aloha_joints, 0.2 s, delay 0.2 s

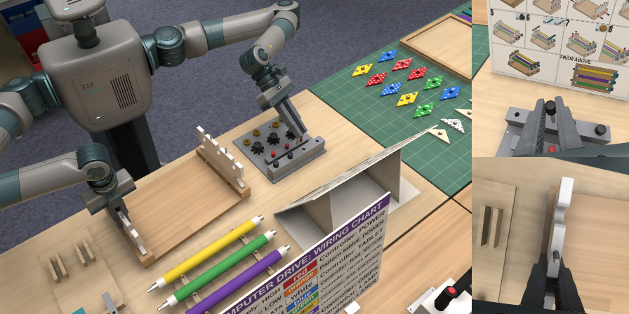R joints 101 34 -91 116 -80 92 -108, 521 -128 941, 0 -1 -100, -16 99 -1, 12. L joints 79 85 -68 140 53 -83 -99, 538 459 989, 70 21 -68, 38 -92 12, 16. Torso joints 603. Base. Camera 1225 -96 1902, -59 28 -76, 49 87 -6
[1.387, 1.482, -1.193, 2.451, 0.931, -1.441, -1.720, 0.13, 1.764, 0.598, -1.583, 2.023, -1.392, 1.599, -1.877, 0.09, 0.603, 0.000, 0.000, 0.000]

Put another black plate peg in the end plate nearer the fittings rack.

[1.430, 1.378, -1.145, 2.369, 1.174, -1.581, -1.513, 0.00, 1.761, 0.602, -1.578, 2.029, -1.392, 1.588, -1.875, 0.00, 0.603, 0.000, 0.000, 0.000]
